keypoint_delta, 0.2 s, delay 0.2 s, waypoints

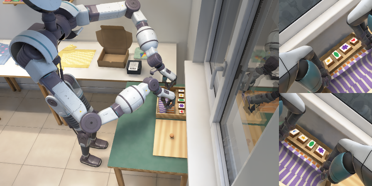R 140 1183 1049, 1 100 -1, 100 -1 -6, 0, tips 19 45 154, 30 60 154, 4 58 153. L 168 1176 1227, 1 100 1, -97 1 26, 0, tips 22 -47 151, 30 -55 152, 7 -58 153. Camera 1270, -4 71 71, 100 5 0

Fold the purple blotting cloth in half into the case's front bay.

R474489504494499501503499501t507540482i498478489m503491495 L472487503498500502498501502t503475490i498515492m500508496
